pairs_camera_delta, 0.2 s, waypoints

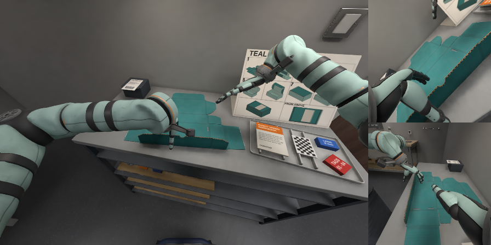R 199 -51 433, -11 98 13, -84 -16 51, 24, tips 47 87 62, 22 118 84, 3 129 86. L -39 50 456, -1 75 66, -10 65 -75, 81, tips 13 11 103, 18 -89 104, 3 -90 105. Base. Head 0 31. Camera 1265, 0 -70 -72

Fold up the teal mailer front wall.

R: position x=+0 y=+0 z=+0 grip=+1 thumb thumb_x=+0 thumb_y=+0 thumb_z=+0 index index_x=+0 index_y=+2 index_z=-3 middle middle_x=+0 middle_y=+0 middle_z=+0 | L: position x=+1 y=+2 z=+1 rotation rx=+0.2 ry=-0.2 rz=-0.2 grip=-4 thumb thumb_x=+0 thumb_y=-5 thumb_z=+1 index index_x=+0 index_y=+9 index_z=+1 middle middle_x=+0 middle_y=+5 middle_z=+0 | base forward=+0 left=+0 turn_left=+0.0 | head pan=-0.1 tilt=+0.0
